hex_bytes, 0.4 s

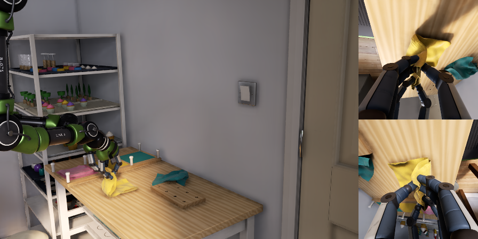R -287 509 1347, 0 95 33, -85 17 -50, 0, tips 0 -8 146, 12 6 147, -12 6 148. L -331 510 1406, 31 95 -9, 72 -18 67, 0, tips 0 6 147, 12 -6 148, -12 -7 147. Base. Camera 1383, -1 21 98, 100 3 0

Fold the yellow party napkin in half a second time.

8096FF88C75A804805FFD80080080080080080080080080080390489389E820803FFF800800800800800800800800800800800800
